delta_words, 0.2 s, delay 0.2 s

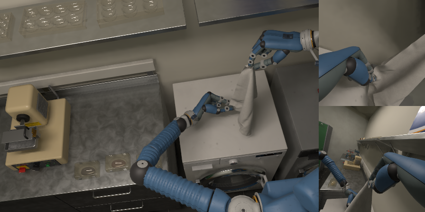R 247 1263 892, -53 84 -5, -80 -49 34, 0, tips 27 61 196, 30 87 198, 11 72 101, -19 69 90. L 151 1666 909, 95 30 -5, -6 1 -100, 0, tips 27 -60 199, 31 -84 201, 11 -72 102, -19 -69 90. Camera 1847, -13 86 49, 99 14 0

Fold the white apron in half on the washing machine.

R right 35 down 80 away 1 tipnear 2 cw 11 tipright 3t500503499i500498500m500500499r500500500 L left 40 up 60 near 9 tipaway 5 cw 3 tipleft 14 open 1t500490497i501509497m500500500r500500500
